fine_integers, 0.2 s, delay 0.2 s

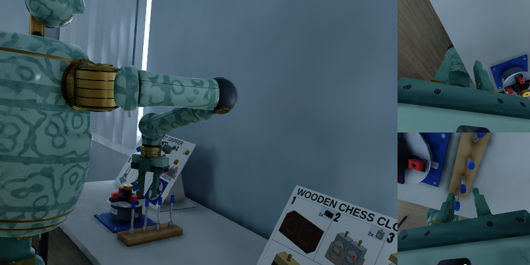R 362 -154 154, 0 0 -100, 23 -97 0, 36. L 380 291 209, 0 -1 -100, 53 -85 1, 42. Base. Camera -598 -941 528, 83 54 -13, 55 -83 10
36194,-15429,15431,31183,3581,9,3552,37997,29081,20895,30156,8590,38,4169,0,0,0

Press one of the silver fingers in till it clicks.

36217,-15456,15425,31177,3576,7,3552,37767,30266,19616,30016,9333,23,4169,4,0,-1
